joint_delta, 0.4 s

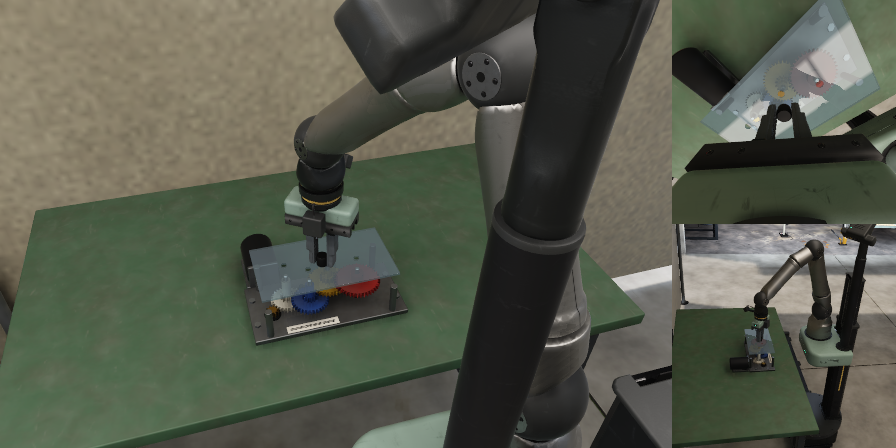R joints -26 12 -2 120 1 48 58, 412 168 115, -1 0 -100, -56 -83 0, 21. Torso joints 496. Base. Camera -287 332 750, 76 -20 -62, -26 -97 0

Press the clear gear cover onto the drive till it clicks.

R501504501509503483500479
